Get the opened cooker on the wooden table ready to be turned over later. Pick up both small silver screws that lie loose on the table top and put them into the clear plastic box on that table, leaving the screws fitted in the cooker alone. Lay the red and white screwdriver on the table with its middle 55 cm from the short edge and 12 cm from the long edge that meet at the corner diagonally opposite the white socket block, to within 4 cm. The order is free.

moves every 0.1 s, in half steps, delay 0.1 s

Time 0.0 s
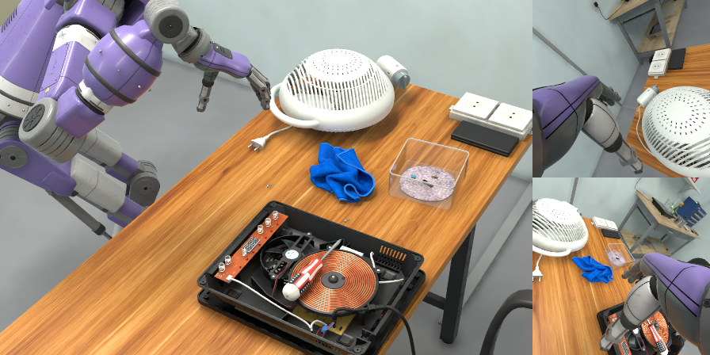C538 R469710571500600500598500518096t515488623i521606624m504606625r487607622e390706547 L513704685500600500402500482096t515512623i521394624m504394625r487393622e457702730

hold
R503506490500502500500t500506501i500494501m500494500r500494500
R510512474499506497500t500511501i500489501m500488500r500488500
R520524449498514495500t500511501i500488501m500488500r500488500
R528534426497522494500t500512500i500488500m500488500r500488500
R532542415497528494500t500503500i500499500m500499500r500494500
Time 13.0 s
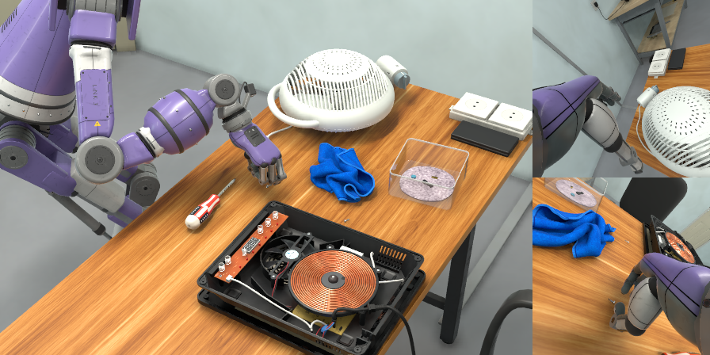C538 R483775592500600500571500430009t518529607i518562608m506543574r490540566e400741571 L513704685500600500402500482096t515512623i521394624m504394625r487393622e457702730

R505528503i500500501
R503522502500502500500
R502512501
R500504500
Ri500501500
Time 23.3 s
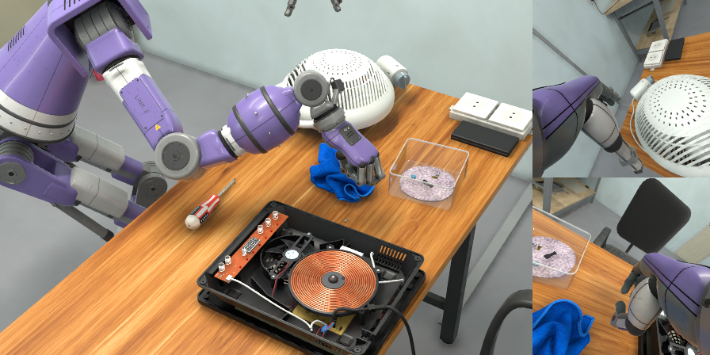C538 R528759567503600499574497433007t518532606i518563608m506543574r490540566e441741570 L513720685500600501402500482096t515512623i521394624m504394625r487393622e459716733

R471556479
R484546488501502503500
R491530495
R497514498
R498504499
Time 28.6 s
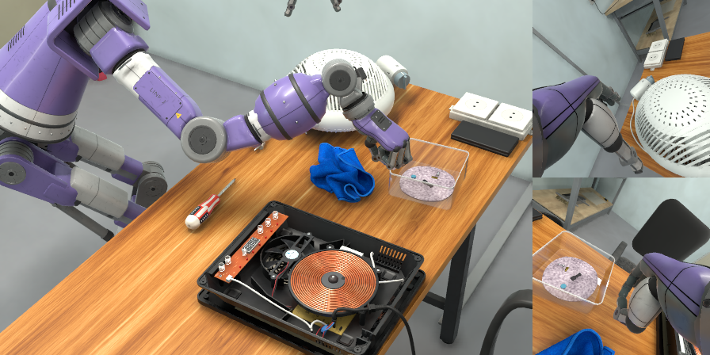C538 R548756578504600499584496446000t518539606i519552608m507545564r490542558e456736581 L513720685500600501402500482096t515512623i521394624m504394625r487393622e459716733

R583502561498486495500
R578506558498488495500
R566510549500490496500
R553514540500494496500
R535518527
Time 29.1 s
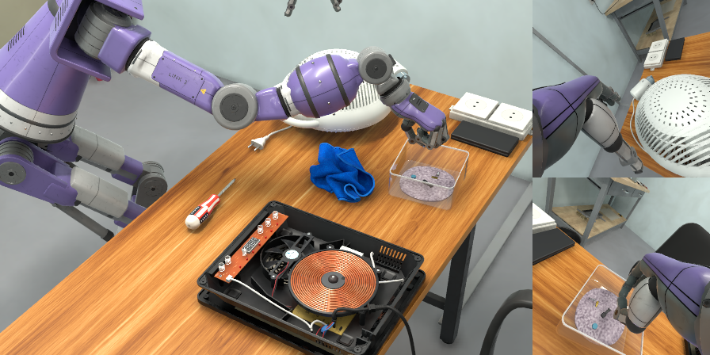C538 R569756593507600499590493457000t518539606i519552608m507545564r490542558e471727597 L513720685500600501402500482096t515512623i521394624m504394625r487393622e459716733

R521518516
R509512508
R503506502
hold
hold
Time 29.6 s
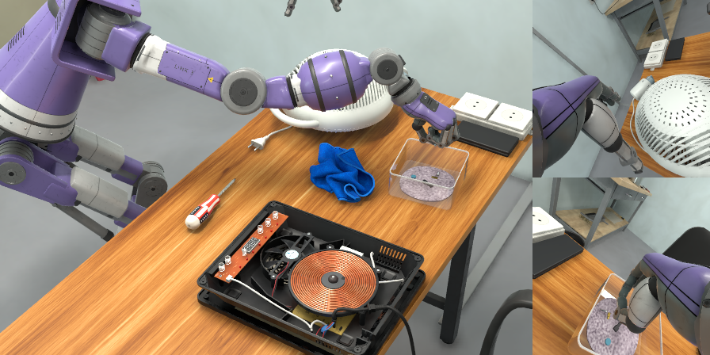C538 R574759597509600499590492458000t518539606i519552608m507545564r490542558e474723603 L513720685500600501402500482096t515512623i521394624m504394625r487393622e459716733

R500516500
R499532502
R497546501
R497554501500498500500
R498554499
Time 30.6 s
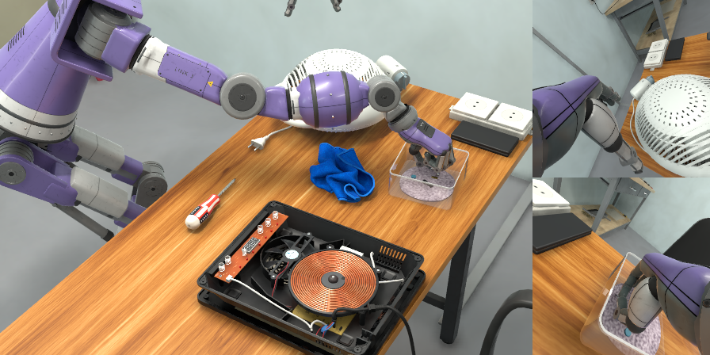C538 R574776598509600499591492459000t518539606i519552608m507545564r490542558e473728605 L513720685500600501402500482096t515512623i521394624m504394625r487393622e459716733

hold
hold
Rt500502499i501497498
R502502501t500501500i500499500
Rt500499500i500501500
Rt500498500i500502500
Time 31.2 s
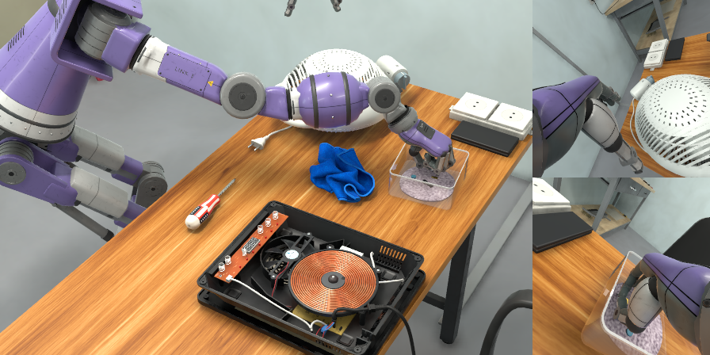C538 R574777598509600499591492459000t518539606i519552608m507545564r490542558e473728606 L513720685500600501402500482096t515512623i521394624m504394625r487393622e459716733

Rt500497500i500503500
R500496500t500494501i499507500m500499503r500499503
R499482502t500492501i498510500m500500506r500499505
R499464502t500494501m500500506r500499506
R498444499t500497499m500500503r500499505
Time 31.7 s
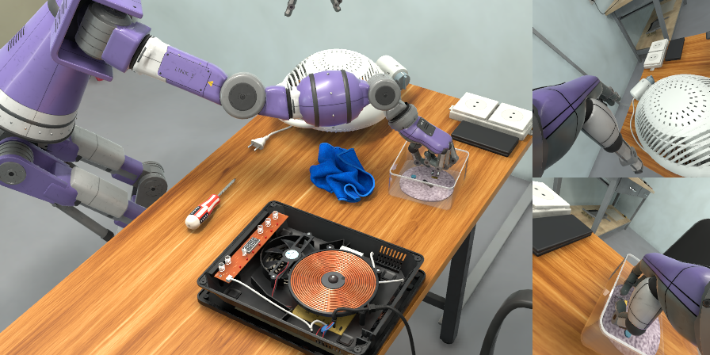C538 R574774598509600499591492458006t517532607i518561608m507544569r490541561e473728605 L513720685500600501402500482096t515512623i521394624m504394625r487393622e459716733

R500426500i500501500m500500502
R498412508m500500502
R495410518r500500501
R488424533m500500502e505484496
R483438543
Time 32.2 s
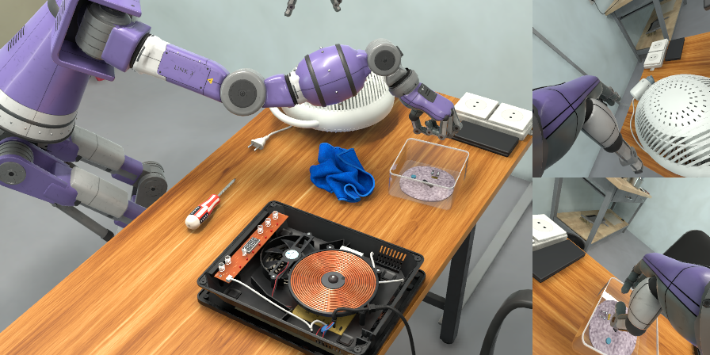C538 R573753601509600499590491458009t517530606i518564608m507544572r490540566e474724603 L513720685500600501402500482096t515512623i521394624m504394625r487393622e459716733

R482456545m500500502
R485470542
R487482534
R492490523
R496496511
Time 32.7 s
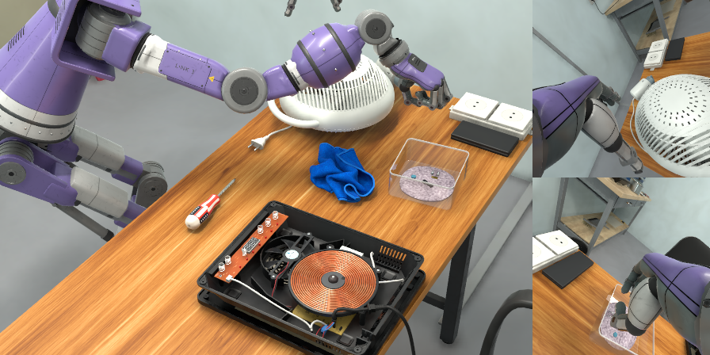C538 R569743611509600499591491458009t517530606i518564608m507544574r490540566e474724604 L513720685500600501402500482096t515512623i521394624m504394625r487393622e459716733

hold
hold
hold
hold
hold
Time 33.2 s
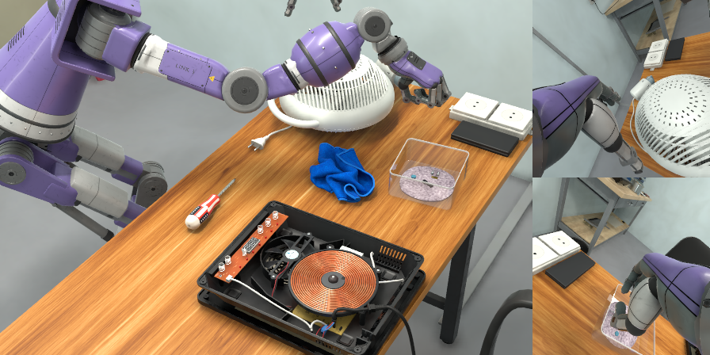C538 R569743612509600499591492459009t517530606i518564608m507544574r490540566e474724605 L513720685500600501402500482096t515512623i521394624m504394625r487393622e459716733

hold
hold
hold
hold
hold
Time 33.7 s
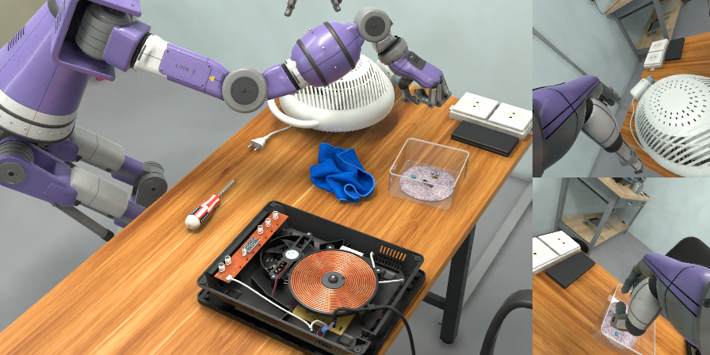C538 R569743612509600499591492459009t517530606i518564608m507544574r490540566e474724605 L513720685500600501402500482096t515512623i521394624m504394625r487393622e459716733

done
